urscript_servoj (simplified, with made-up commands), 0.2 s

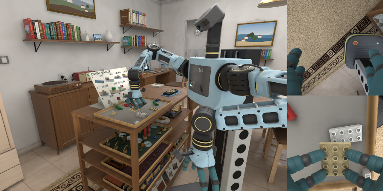R joints -52 133 42 119 -75 64 111, 405 -215 57, 0 0 -100, -60 80 0, 28, tips 19 -22 109, 19 23 109, -19 23 109, -19 -22 109. L joints 72 101 -93 138 -103 74 -51, 283 342 -1, 0 0 -100, 0 -100 0, 112, tips 19 66 131, 19 -66 131, -19 -66 131, -19 66 131. Torso joints 669. Base. Camera 544 734 421, -19 -94 -27, -98 20 -2
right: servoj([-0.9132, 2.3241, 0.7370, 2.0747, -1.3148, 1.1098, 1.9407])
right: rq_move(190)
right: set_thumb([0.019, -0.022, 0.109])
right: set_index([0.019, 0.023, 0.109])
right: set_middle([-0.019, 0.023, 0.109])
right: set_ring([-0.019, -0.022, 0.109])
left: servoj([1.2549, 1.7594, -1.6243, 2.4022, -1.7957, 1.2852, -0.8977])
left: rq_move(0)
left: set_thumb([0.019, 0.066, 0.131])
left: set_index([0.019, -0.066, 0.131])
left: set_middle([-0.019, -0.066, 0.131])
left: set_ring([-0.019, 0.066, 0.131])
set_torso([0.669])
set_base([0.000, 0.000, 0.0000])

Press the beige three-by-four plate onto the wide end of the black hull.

right: servoj([-0.8132, 2.1572, 0.6567, 2.1579, -1.3592, 1.1784, 1.7771])
right: rq_move(225)
right: set_thumb([0.019, -0.018, 0.107])
right: set_index([0.019, 0.016, 0.106])
right: set_middle([-0.019, 0.016, 0.104])
right: set_ring([-0.019, -0.016, 0.106])
left: servoj([1.2548, 1.7591, -1.6242, 2.4027, -1.7966, 1.2858, -0.8969])
set_base([0.000, 0.000, 0.0002])
